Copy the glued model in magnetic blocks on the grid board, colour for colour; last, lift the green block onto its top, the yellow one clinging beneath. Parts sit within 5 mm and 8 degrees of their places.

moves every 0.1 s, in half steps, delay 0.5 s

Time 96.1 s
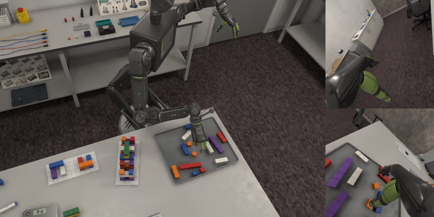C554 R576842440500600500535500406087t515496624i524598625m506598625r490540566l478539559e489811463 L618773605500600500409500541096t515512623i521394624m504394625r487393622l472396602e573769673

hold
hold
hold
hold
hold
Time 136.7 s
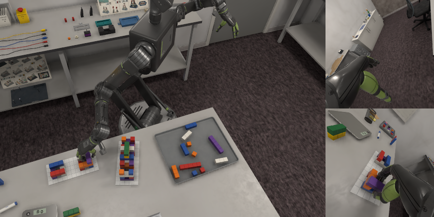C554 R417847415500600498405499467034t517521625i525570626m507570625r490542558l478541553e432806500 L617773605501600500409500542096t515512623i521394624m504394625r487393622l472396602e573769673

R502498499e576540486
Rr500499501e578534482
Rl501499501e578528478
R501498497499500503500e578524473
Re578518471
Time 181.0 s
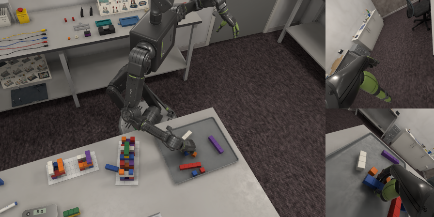C554 R556857435501600500592499538019t515530624i523564625m506564625r490540562l479539556e474813466 L618773604500600500409500542096t515512623i521394624m504394625r487393622l472396602e573768673

R393436467500556500500e415496538
R391440468500568500500r500501499l500501499e423502550
R393440472501574502500e439504557
R393442472501576502500e452506555
R396442472501576502500r500501499e463506551
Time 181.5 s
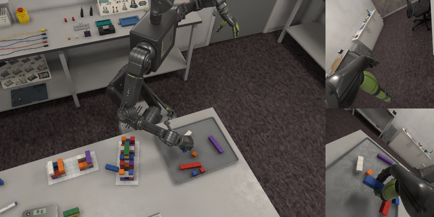C554 R549843433501600499595499532019t515529624i523563626m506563625r490540558l479540553e467810465 L618773604500600500409500541096t515512623i521394624m504394625r487393622l472396602e573768673

R394444473501578502500
R393442475501578502500
R392442477501578502500
R392450477500576500500
R388466478500578500500
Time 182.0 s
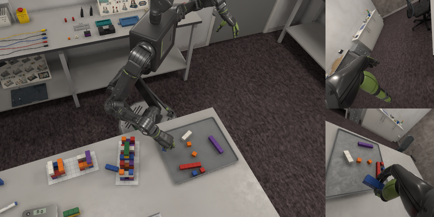C554 R521826425501600498596498472019t515529624i523563626m506563625r490542557l478542551e448810478 L618773605500600500409500541096t515512623i521394624m504394625r487393622l472396602e573768673

R381480479501578502500
R379492483503576501500
R377500484503576501500
R377502487501578502500
R378510488501578502500
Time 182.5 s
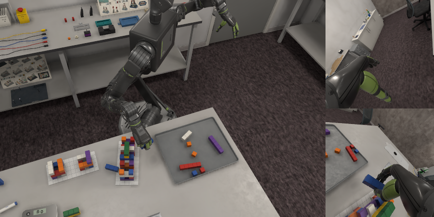C554 R492812419501600498554498416019t515529624i523563626m506563625r490542556l478542551e443811487 L618773605500600500409500541096t515512623i521394624m504394625r487393622l472396602e573768673

R379522490501578502500
R384538491501578502500
R389554495501578502500
R393564498501576502500
R391568499501572502500
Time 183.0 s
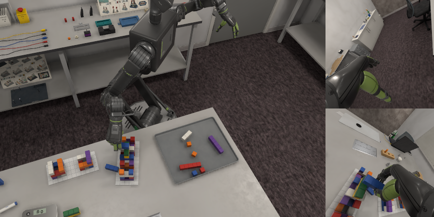C554 R459809415501600499486499401019t515529624i523563626m506563625r490542556l478542551e441811492 L617773605500600500409500542096t515512623i521394624m504394625r487393622l472396602e573768673

R392568501501562502500
R397568500501544502500e499498498
R421564502501526502500e493498504
R452556502
R478540502
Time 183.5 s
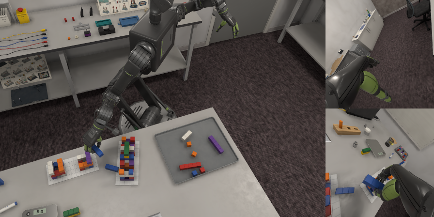C554 R428819413501600499425500434019t515529624i523563626m506563625r490542556l478542551e444814494 L617773605501600500409500542096t515512623i521394624m504394625r487393622l472396602e573768673

R494518501
R501504502500502500500
hold
hold
hold
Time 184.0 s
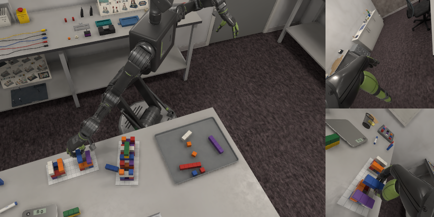C554 R405836413501600499407501464019t515529624i523563626m506563625r490542556l478542551e444814493 L617773604501600500409500542096t515512623i521394624m504394625r487393622l472396602e573769673

hold
R503500498
R505500497
hold
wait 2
R500514500498500501500
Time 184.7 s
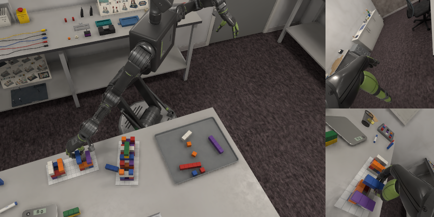C554 R404839414501600499406500465019t515529624i523563626m506563625r490542556l478542551e445814494 L617773605501600500409500541096t515512623i521394624m504394625r487393622l472396602e573768673

R500528500
R501532502498502501500
R502524499
R502516499
R502508499
hold
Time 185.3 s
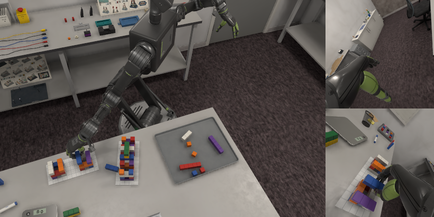C554 R404839413501600499406500465019t515529624i523563626m506563625r490542556l478542551e445815494 L617773605501600500409500541096t515512623i521394624m504394625r487393622l472396602e573768673

R500500500
hold
hold
Rt503523492i499487496m499489496
Rt501508498i500496499m500496499
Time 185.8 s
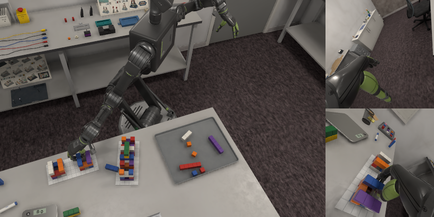C554 R404846413500600498406499466019t515529624i523563626m506563625r490542556l478542551e447816495 L617773605501600500409500541096t515512623i521394624m504394625r487393622l472396602e573768673

Rt500499500i500501500m500501500
Rt500497500i499503500m500503500
Rt500496500i499505500m500505500
Rt500495500i500507500m500507500r500500503l500499501
Ri500504500m500504500r500499504l501498506
Rt500498500r500500505l500499504
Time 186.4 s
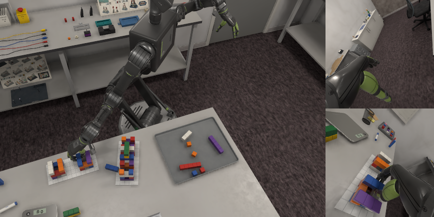C554 R404846413500600498406499466021t515528624i524564626m506564625r490542556l478542551e447816495 L617773605501600500409500541096t515512623i521394624m504394625r487393622l472396602e573768673

R503496501r500500504l500499502
R503486501r500500503l500500502
R502474499
R502462499r500500502
R504454500t500501500l500500502
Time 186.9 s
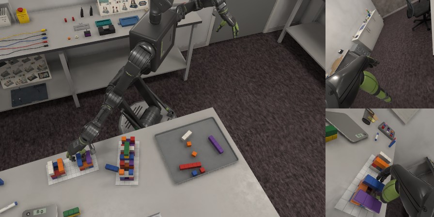C554 R404846413500600498406499466034t515522624i523571626m506571625r490542559l479540555e447816495 L617773605501600500409500541096t515512623i521394624m504394625r487393622l472396602e573768673

R527450502
R554446504500498500500r500499501
R585446509502494499500l501500501e512504497
R608444511503490501500r500499501e516506495
R619444514503486501500r500499501e520508487
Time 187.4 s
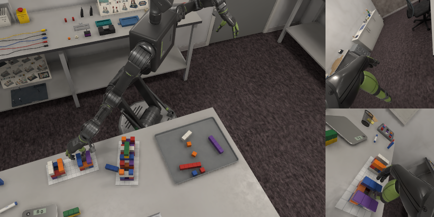C554 R404840413500600498406499466034t515522624i523571626m506571625r490542564l478540558e446815495 L617773605501600500409500541096t515512623i521394624m504394625r487393622l472396602e573768673

R616446513502484499500e521506480
R592456509502488499500e520504478
R570468506500490500500e554514474
R559474504501492497500e608528466
R559476504501492497500e628526463
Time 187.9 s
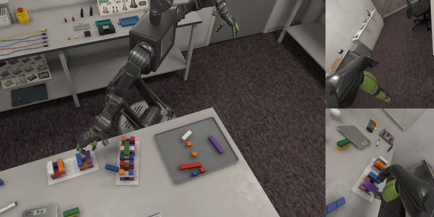C554 R424826415499600498408499461033t515523624i523571626m506571625r490541565l479540560e448816493 L617773605501600500409500541096t515512623i521394624m504394625r487393622l472396602e573768673

R580476507502488499500e632514470
R608476511501486502500e637506482
R623480513501484502500e627500500
R629492515500482500500e610498519
R628500513502482499500e619490537
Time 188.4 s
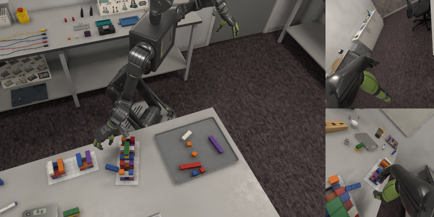C554 R445816418501600498412500452033t515523624i523571626m506571625r490540566l479540560e462820487 L617773605501600500409500541096t515512623i521394624m504394625r487393622l472396602e573768673

R628506513502484499500e629480552
R625518512500484500500e582488560
R621538513500482500500e506512552
R616552513502482499500e461522536
R612558513501484497500e457518522
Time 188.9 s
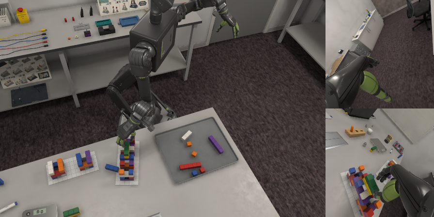C554 R472812421500600498419499441033t515523624i523571626m506571625r490540566l479540560e496822485 L618773604500600500409500541096t515512623i521394624m504394625r487393622l472396602e573768673

R612558513501484497500e471510513
R614558514502482499500e488506507
R616558513502482499500e502500503
R613558512502484499500e512496500
R613556512501484497500e517492490
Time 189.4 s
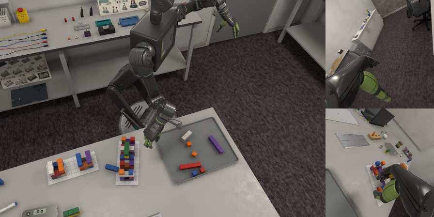C554 R509820425499600499431499428033t515523624i523571626m506571625r490540566l479540560e510822498 L618773605500600500409500541096t515512623i521394624m504394625r487393622l472396602e573768673

R613556512501484497500e526490489
R607556509501488497500e531486481
R600554509502492499500e537482480
R574548506e534484486
R547542504
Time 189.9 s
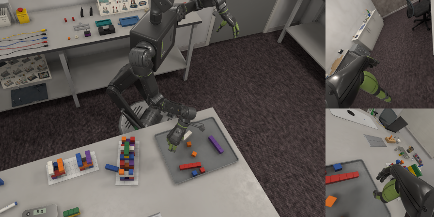C554 R541836428499600499443498418033t515523624i523571626m506571625r490540566l479540560e508822500 L618773605500600500409500541096t515512623i521394624m504394625r487393622l472396602e573768673

R519526500
R502510499501500497500
hold
R497500499
hold
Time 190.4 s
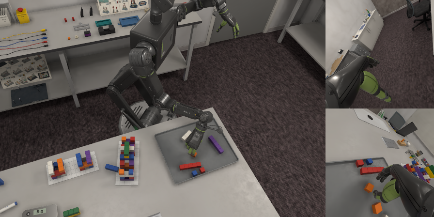C554 R566848431499600499450499414033t515523624i523571626m506571625r490540566l479540560e517818496 L618773605500600500409500541096t515512623i521394624m504394625r487393622l472396602e573768673

R498512497
R495530496502502499500
R495538496
R497534499499502498500
R497520499
